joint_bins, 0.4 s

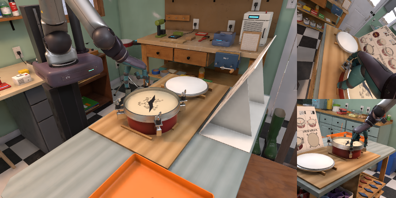R joints 8 23 17 120 54 33 -109, 431 156 115, 0 0 -100, 33 94 0, 55, tips 15 -1 125, 15 94 125, 6 44 74, -10 40 66, -21 39 59. Torso joints 755. Base. Camera 1024 -319 469, -64 58 -50, 69 72 -5

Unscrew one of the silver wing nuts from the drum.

132 124 128 133 130 130 123 145 128 128 128 128 128 128 128 128 128 128 128 128 128 128 128 128 128 128 128
